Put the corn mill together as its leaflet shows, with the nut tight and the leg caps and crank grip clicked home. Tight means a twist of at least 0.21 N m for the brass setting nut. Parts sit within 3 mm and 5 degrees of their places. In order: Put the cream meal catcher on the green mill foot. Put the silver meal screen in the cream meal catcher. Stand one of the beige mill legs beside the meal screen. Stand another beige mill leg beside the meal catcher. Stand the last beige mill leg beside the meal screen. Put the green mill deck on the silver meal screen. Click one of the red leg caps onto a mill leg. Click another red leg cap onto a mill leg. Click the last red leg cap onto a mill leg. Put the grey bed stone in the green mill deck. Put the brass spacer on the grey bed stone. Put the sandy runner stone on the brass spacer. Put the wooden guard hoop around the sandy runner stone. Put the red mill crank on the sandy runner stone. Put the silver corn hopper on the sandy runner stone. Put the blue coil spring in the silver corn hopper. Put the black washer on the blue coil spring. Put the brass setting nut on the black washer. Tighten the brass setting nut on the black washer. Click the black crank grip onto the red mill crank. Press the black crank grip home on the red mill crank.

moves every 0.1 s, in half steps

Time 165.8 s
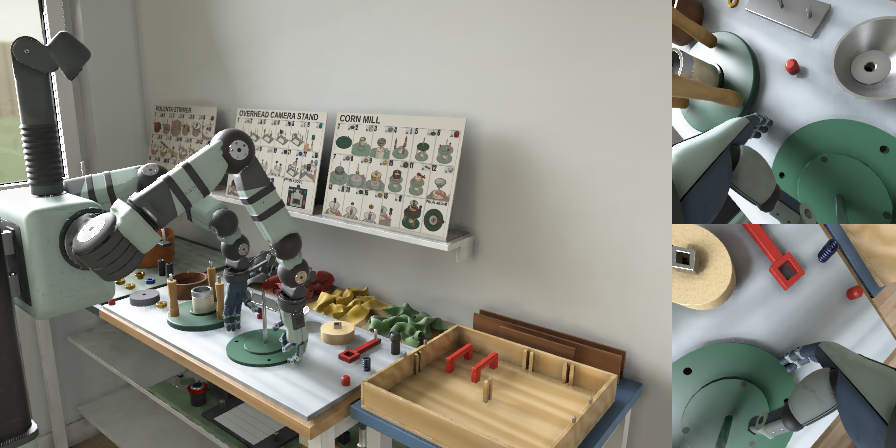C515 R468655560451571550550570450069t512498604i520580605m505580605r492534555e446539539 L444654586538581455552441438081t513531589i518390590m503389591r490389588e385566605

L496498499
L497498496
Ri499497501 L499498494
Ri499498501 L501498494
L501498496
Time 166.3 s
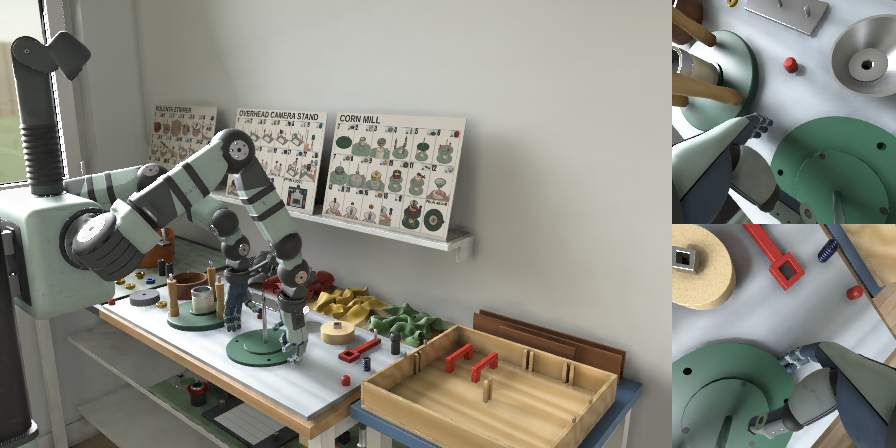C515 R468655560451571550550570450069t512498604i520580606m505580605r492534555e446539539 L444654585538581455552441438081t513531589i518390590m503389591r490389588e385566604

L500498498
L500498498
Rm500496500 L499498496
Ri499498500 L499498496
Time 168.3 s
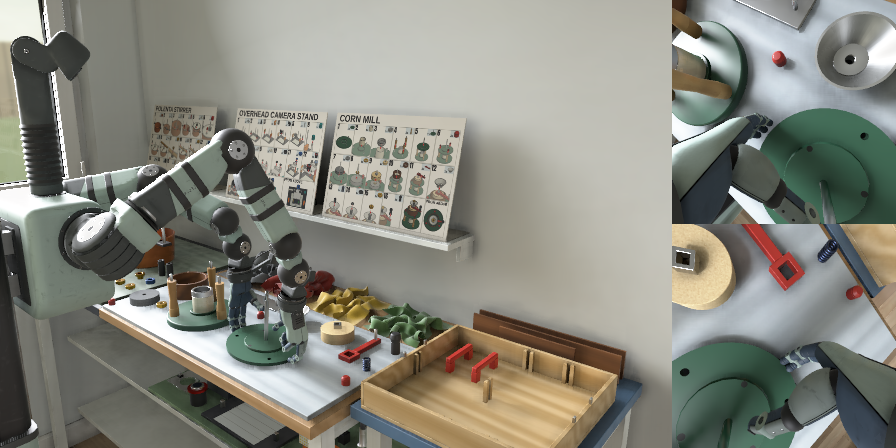C515 R468655560451571550550570449070t512498604i520581605m506581605r492534555e446539539 L448653583542576450549435442081t513532589i518390590m503389591r490389588e385567605

L501498492500500500500t500502497
L503498491t502502497
L502498489498502498500t500502497
L504498489498502498500t498502496
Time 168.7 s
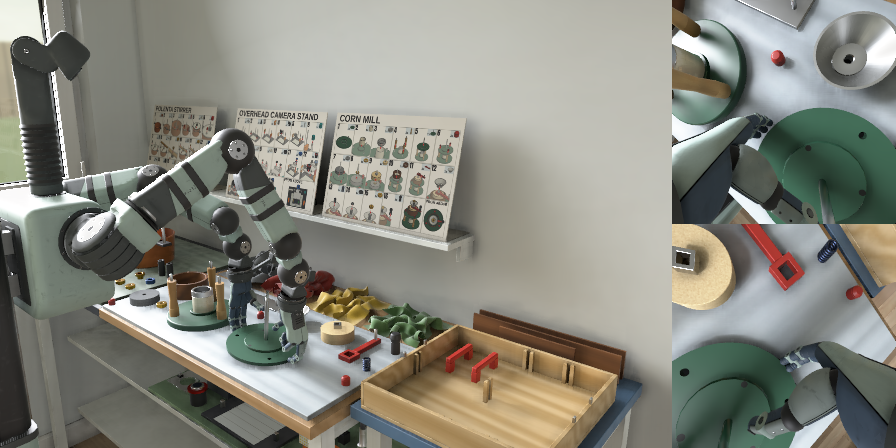C515 R468655560451571550550570449070t512498604i520581606m506581605r492534555e446539539 L448653582543575449548434443081t513531589i518390590m503389591r490389588e385567606

Ri500497500 L504498489498500498500t500502497
Rm500495500 L504498487498500498500t500502496
L504498487498502498500
L504496489500502498500t503503497
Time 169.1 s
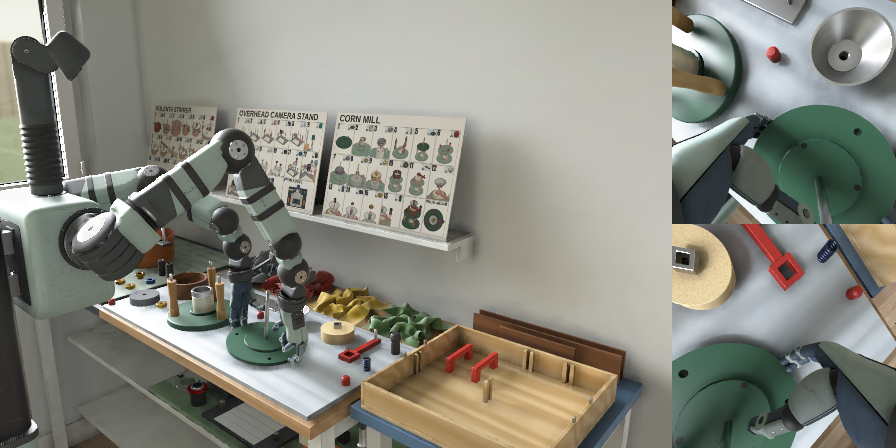C515 R468655560451571550550570449070t512498604i520581605m506581605r492534555e446539539 L449653581544573447547431444081t511530589i518390590m503389591r490389588e384567607

L506496489500500498500
Rm499495500 L506496489498500498500t505504497
L504498489
L502498489498502498500t504503497
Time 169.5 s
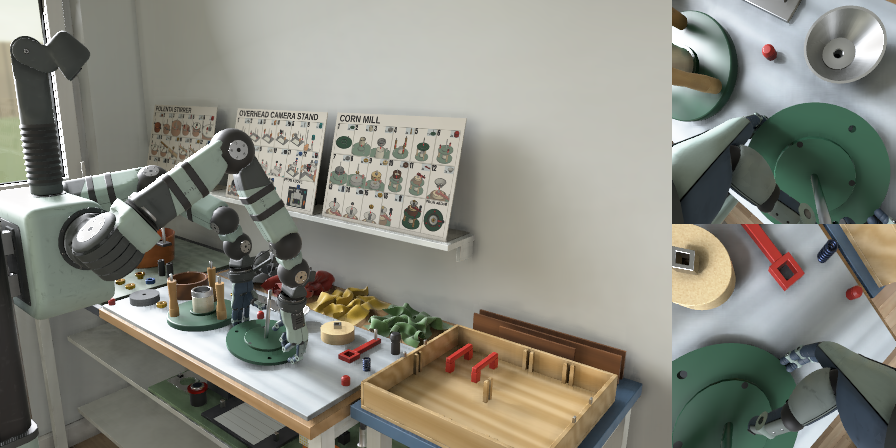C515 R468655560451571550550570449070t512498604i520581605m505581605r492534555e446539539 L450652580545571446545430445081t513531588i518390590m503389591r490389588e384568607

Lt504503497
Lt503503498
Ri500497501
Lt501503498
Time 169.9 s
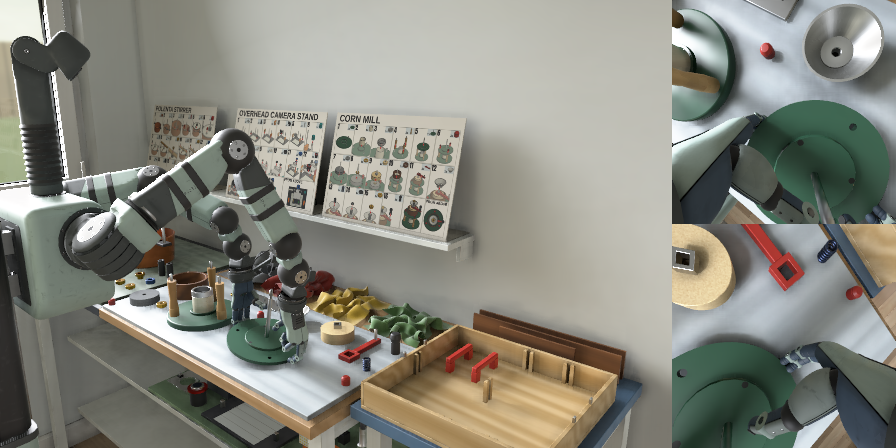C515 R468655560451571550550570449070t512498604i520581605m505581605r492534555e446539539 L450652580546570445544429446081t515532589i518389589m503389591r490389588e384568608

L501498494t500502498i500501501
Lt499499500m500502501r500502502
Rm501495500 L499498494502500502500t499498502m500501500r500505504
Lt499495504i500504502m500502501r500506505
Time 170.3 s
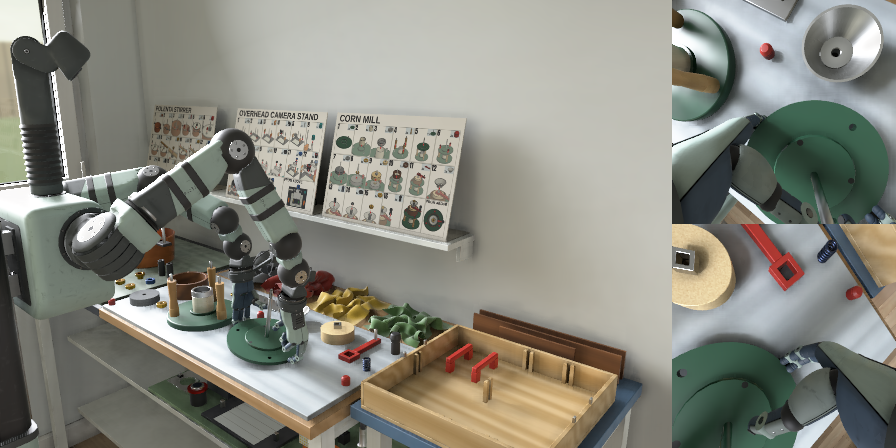C515 R468655560451571550550570449070t512498604i520581606m505581605r492534555e446539539 L451652580546570445544429446081t513531589i518389589m503390591r490391589e384568608

hold
Ri500496500 Li500503502
hold
Rm500495501 L501500492
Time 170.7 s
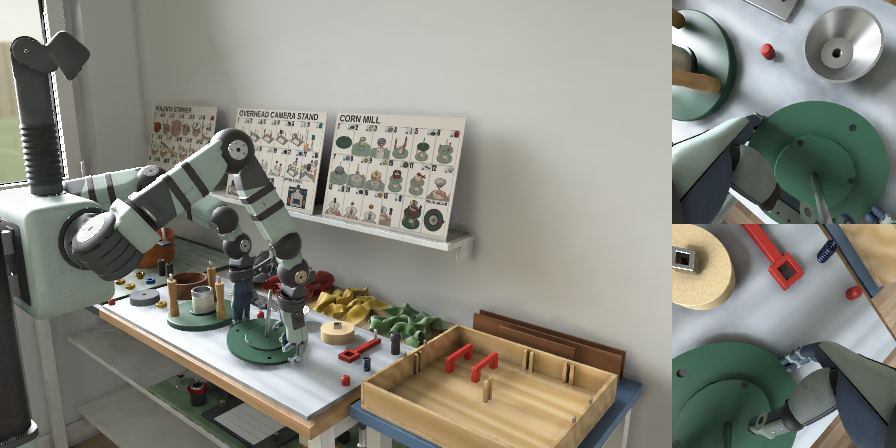C515 R468655560451571550550570449070t512498604i520581605m506581605r492534555e446539539 L450652580546570445544429446081t512529590i518391590m503391592r490395593e384568608

hold
Lt500497503i500503502
hold
hold
L499500492500500500500i500502502
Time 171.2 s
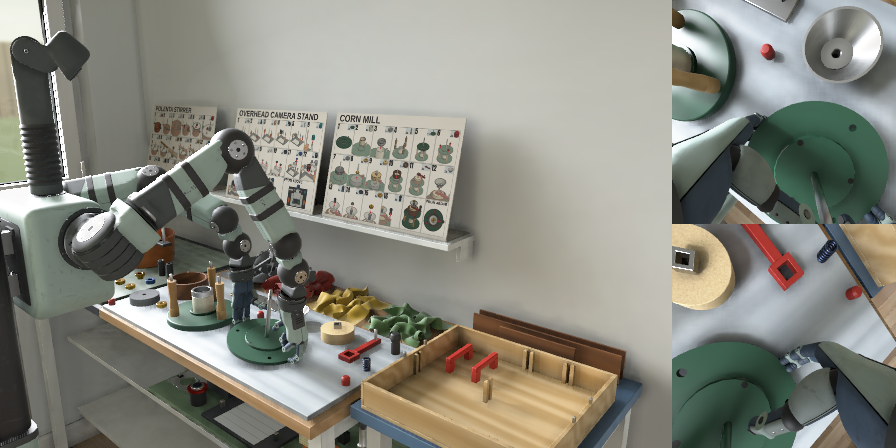C515 R468655560451571550550570449070t512498604i520581605m506581605r492534555e446539539 L451652580546570445544428446081t512530591i518391590m503391592r490395593e384568608

L499498492t501499501i500501501r500498498
L499498494498500498500t501501499i500499500m500499499r500495496
L499496494495502497500t501502498m500498499r500494495
L497494494493502493500
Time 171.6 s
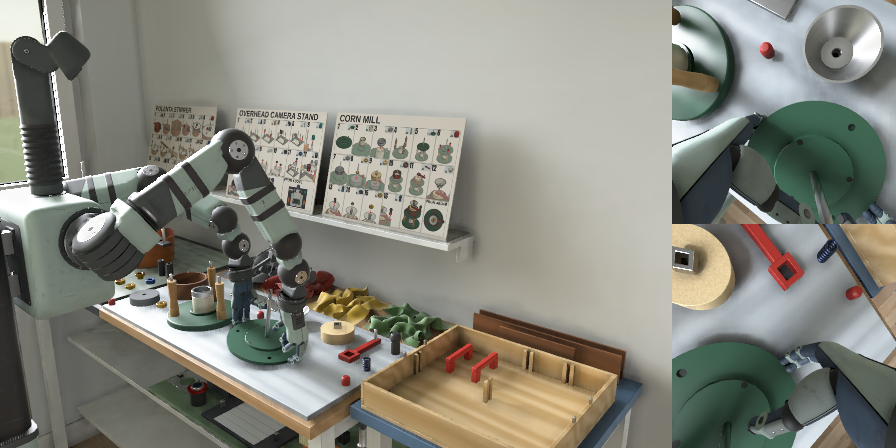C515 R468655560451571550550570449070t512498604i520580605m505580606r492534555e446539539 L451651580547568443543426448081t512529591i518388589m503390591r490391589e383568610

Ri500497501 L497490494490502491500t501503498
Rm500495500 L497490496490500491500t501502498
L498488498490500491500t500501499i500505503
L498488498489500492500i500506504
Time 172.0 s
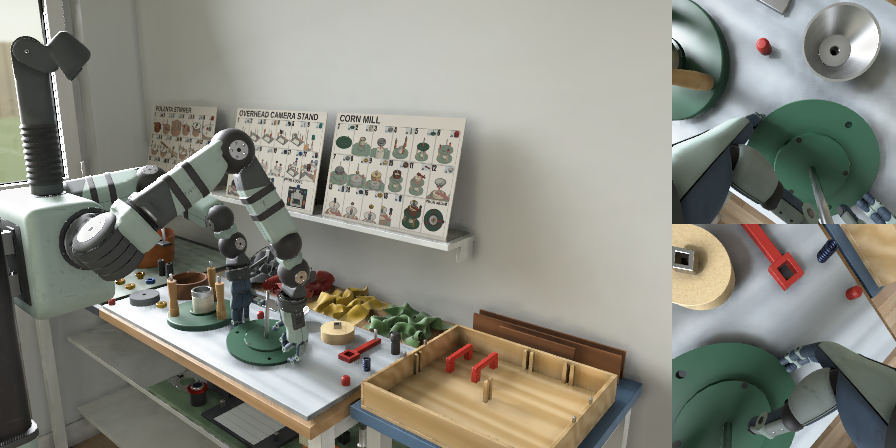C515 R468655560451571550550570449069t512498604i520580606m505580605r492534555e446539539 L450650580551561439539421453081t513531589i518387587m503389591r490389587e380569616

L498488498488500490500t499500500
Rm500496499 L496490499490500489500i500506505
L496492499490502489500i499506505
L496492499488502490500
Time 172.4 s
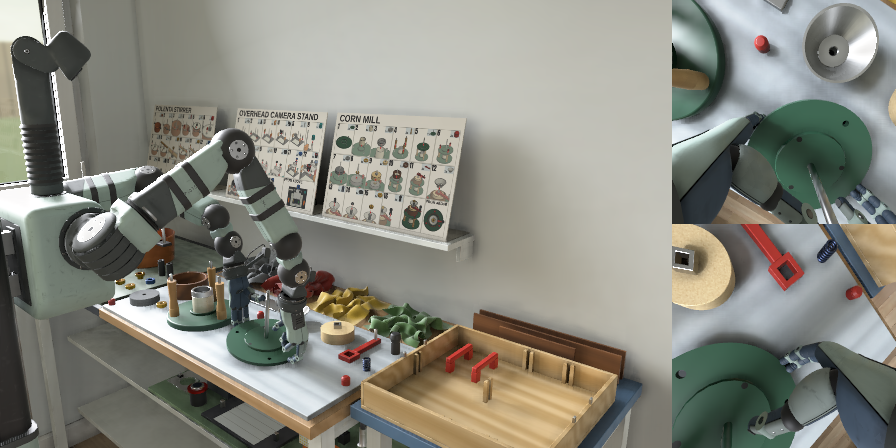C515 R468655560451571550550570449069t512498604i520580606m505580605r492534555e446539539 L450649581554553435534415459081t512531589i518388588m503389591r490389587e376570622

Ri499497500 L496490499488502490500i499506505
L498488498488500490500i500507505
Rm500497501 L498490498488500490500
L497490496490500491500
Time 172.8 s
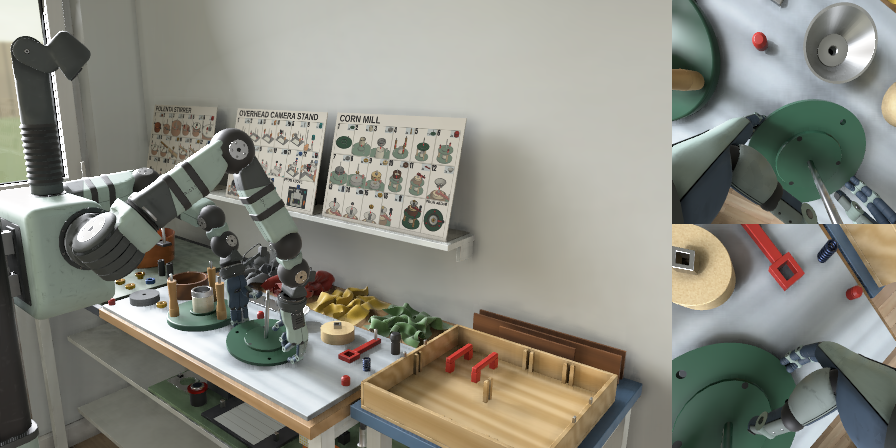C515 R468655560451571550550570449070t512498604i520581605m505580605r492534555e446539539 L449648581557545431529411466081t512531589i517390589m503389591r490389587e372572627

Ri500497501 L497492496492502491500
L499492496493502493500i500506504
hold
L501492494495500497500
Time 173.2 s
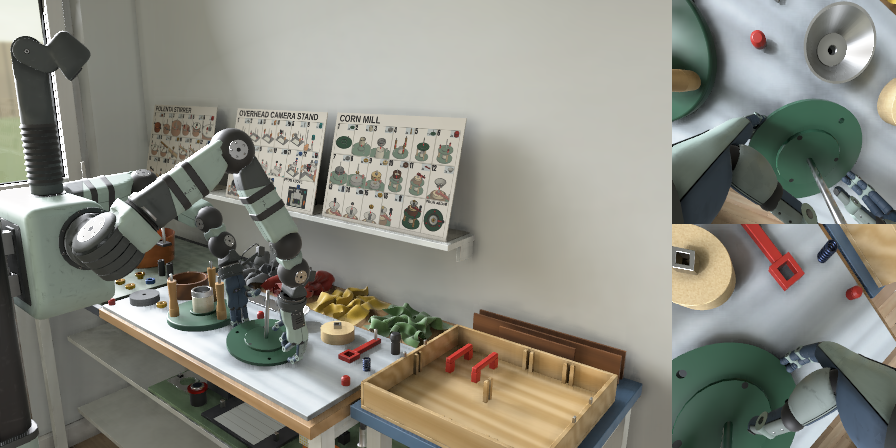C515 R468655560451571550550570449070t512498604i520581606m505581605r492534555e446539539 L449647582558540430526408469081t512531589i518391590m503389591r490389587e370574630

R492500503 L501494494497500496500i500505504
hold
Li500504504
Rm500497501
hold
Lt500499502i500504503m500502502r500502502
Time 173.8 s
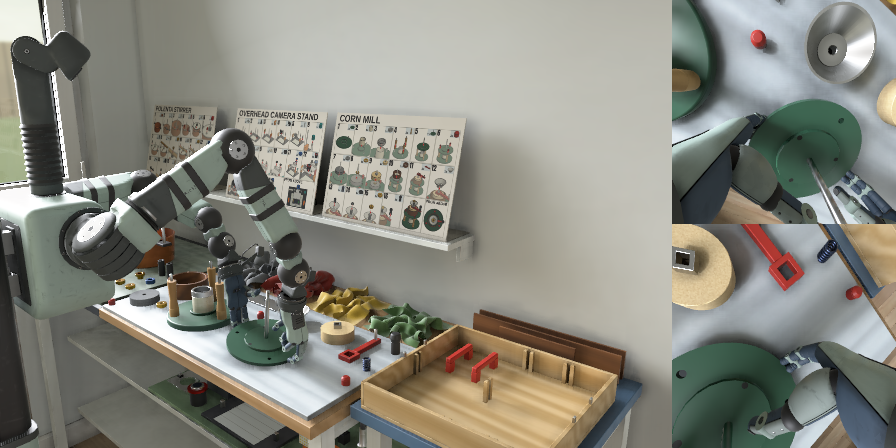C515 R468655560451571550550570449070t512498604i520581606m505581606r492534555e446539539 L449647582559539430525408470081t512531589i518389589m503389591r490389587e370574630

L501494494t500497502m500501501r500505504
Ri500497500 L501494494500496498500t500495503m500502501r500506505
L499494496500494498500
L500494498498494498500r500501501
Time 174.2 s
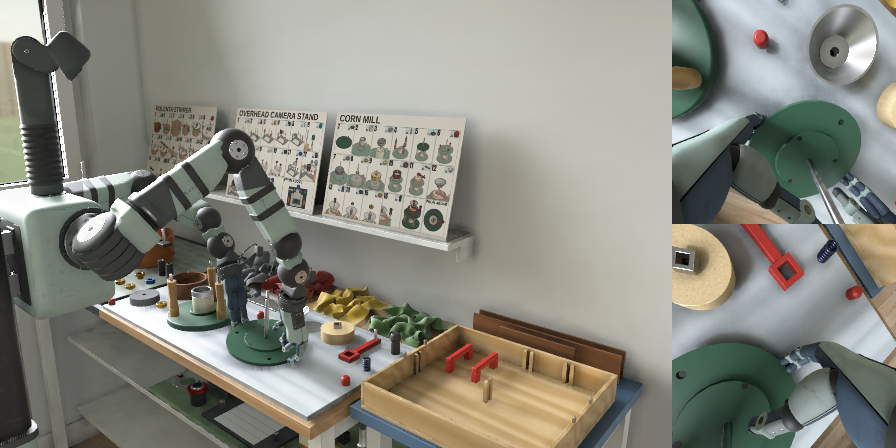C515 R468655560451571550550570449070t512498604i520580605m505581606r492534555e446539539 L449647582561540431526408470081t512527592i518389589m503391592r490393591e369574630

L500494498498496498500r500501501
L500494498500496498500
Rm501497500 L499494496500496498500
L499494496
